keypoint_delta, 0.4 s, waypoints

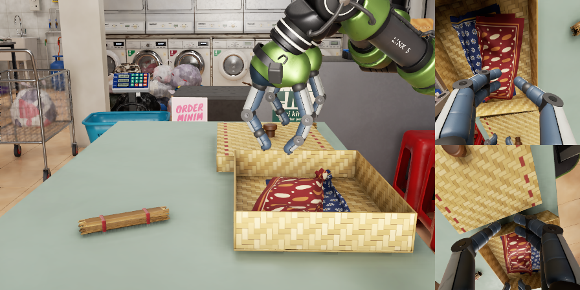R 150 181 900, 1 100 0, 96 -1 -30, 22, tips 0 -20 145, 12 19 146, -12 19 146. L 94 181 714, 0 100 0, -95 0 30, 21, tips 0 19 145, 12 -18 147, -12 -19 147. Base. Camera 1088, 0 25 97, 100 1 0

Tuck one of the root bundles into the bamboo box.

R500500500t500500500i500501500m500501501 L501500500503499499495500501t500500500i500501500m500501500 B482512366
